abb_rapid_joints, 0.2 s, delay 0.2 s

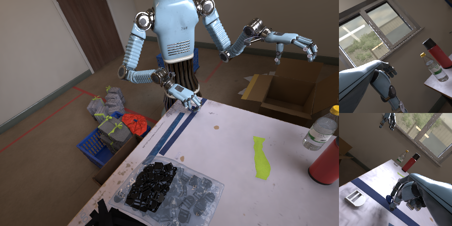R joints 26 38 -28 114 41 -54 2, 523 -40 763, 6 5 -100, 72 69 8, 24, tips 16 68 126, 25 108 128, 6 110 128, -9 64 58, -22 62 51. L joints 23 23 24 124 -3 -74 17, 575 430 954, 36 21 -91, -79 -45 -42, 108, tips 16 -23 126, 25 -155 127, 6 -155 127, -11 -156 122, -28 -156 103. Torso joints 308. Camera 1179 -195 1404, -72 3 -70, 19 97 -15
T_ROB_R: MoveAbsJ [26.5,37.9,-27.7,114.2,41.4,-53.9,2.2], vmax, fine, tool0;
T_ROB_R: g_MoveTo 24.2;
T_ROB_R: Set_thumb [15.8,68.2,126.2];
T_ROB_R: Set_index [25.2,107.9,127.8];
T_ROB_R: Set_middle [6.4,109.9,128.0];
T_ROB_R: Set_ring [-9.4,64.2,58.2];
T_ROB_R: Set_little [-21.9,62.2,50.9];
T_ROB_L: MoveAbsJ [23.2,22.7,23.9,123.8,-2.6,-74.3,16.9], vmax, fine, tool0;
T_ROB_L: g_MoveTo 108.0;
T_ROB_L: Set_thumb [16.1,-22.9,126.4];
T_ROB_L: Set_index [24.9,-155.2,127.3];
T_ROB_L: Set_middle [6.5,-155.1,127.3];
T_ROB_L: Set_ring [-11.4,-155.8,122.4];
T_ROB_L: Set_little [-28.0,-155.7,103.1];
Set_torso [308.5];

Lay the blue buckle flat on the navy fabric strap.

T_ROB_R: MoveAbsJ [25.1,36.7,-28.7,112.1,39.5,-51.2,1.2], vmax, fine, tool0;
T_ROB_R: g_MoveTo 9.6;
T_ROB_R: Set_thumb [16.9,73.6,125.3];
T_ROB_R: Set_index [25.3,104.0,126.8];
T_ROB_R: Set_middle [6.7,104.1,125.7];
T_ROB_R: Set_ring [-10.3,65.2,57.3];
T_ROB_R: Set_little [-21.3,62.2,50.7];
